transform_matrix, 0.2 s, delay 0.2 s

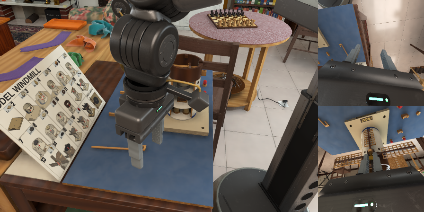R 528 -219 259, -44 18 -88, -39 -92 0, 13. L 664 242 313, 0 0 -100, 71 71 0, 60. Base. Camera 729 554 661, -21 -76 -61, -97 26 1
right matrix: 0.811 -0.392 -0.435 0.528 -0.347 -0.920 0.183 -0.219 -0.472 0.002 -0.882 0.259; gripper: 0.013
left matrix: -0.709 0.706 0.002 0.664 0.706 0.709 0.003 0.242 0.001 0.004 -1.000 0.313; gripper: 0.060
base: 0.000 0.000 0.000

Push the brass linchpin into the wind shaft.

right matrix: 0.811 -0.392 -0.434 0.528 -0.347 -0.920 0.183 -0.219 -0.471 0.003 -0.882 0.266; gripper: 0.000
left matrix: -0.708 0.706 0.001 0.665 0.706 0.708 0.004 0.241 0.002 0.003 -1.000 0.313
